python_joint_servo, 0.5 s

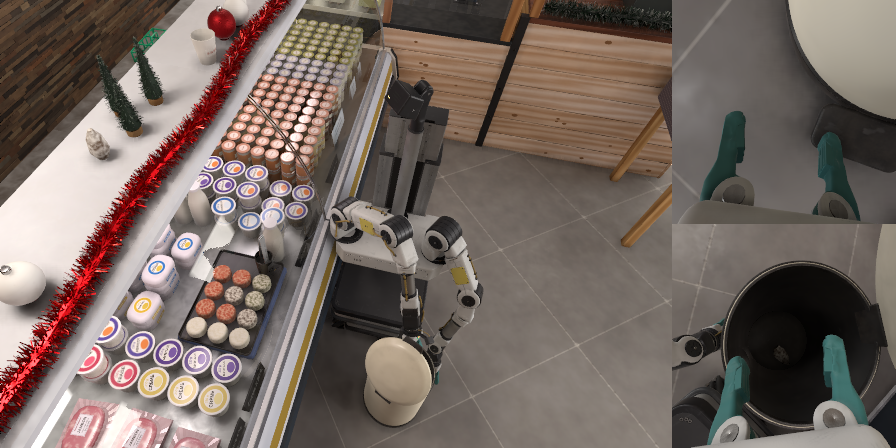R joints -53 52 -5 105 -134 9 -64, 399 167 412, 44 27 -86, 85 -42 31, 72. L joints 62 131 25 59 -12 -18 -92, 329 283 39, 39 2 -92, -36 -92 -17, 71. Torso joints 265. Camera 1104 2 2007, -60 -13 -79, -24 97 3
right.servo_j([-0.932, 0.912, -0.081, 1.832, -2.336, 0.165, -1.115])
right.gripper.move(0.072)
left.servo_j([1.076, 2.287, 0.445, 1.024, -0.204, -0.318, -1.602])
left.gripper.move(0.071)
torso.move(0.265)

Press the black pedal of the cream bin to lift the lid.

right.servo_j([-0.793, 0.618, 0.032, 2.055, -2.323, -0.066, -1.109])
left.servo_j([1.073, 2.294, 0.446, 1.015, -0.207, -0.324, -1.604])
